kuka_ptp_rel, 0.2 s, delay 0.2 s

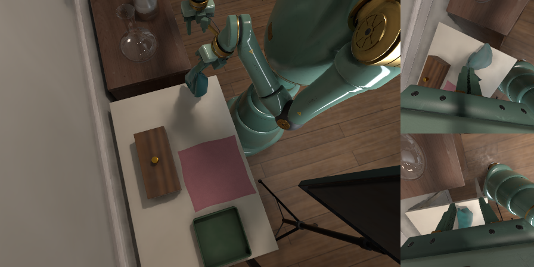R joints 81 29 -114 104 -132 75 -47, 388 -113 1035, 7 2 -100, -95 -32 -7, 50. L joints 8 9 -41 124 35 -125 24, 367 86 1076, 50 1 -87, -74 -52 -43, 3. Torso joints 552. Base. Camera 351 517 1738, 1 -28 -96, -100 -4 0

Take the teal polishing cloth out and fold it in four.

L: PTP_REL {A1 -0.82, A2 1.71, A3 1.38, A4 -0.25, A5 2.26, A6 -0.86, A7 -1.91}
L: GRIP(4.7)
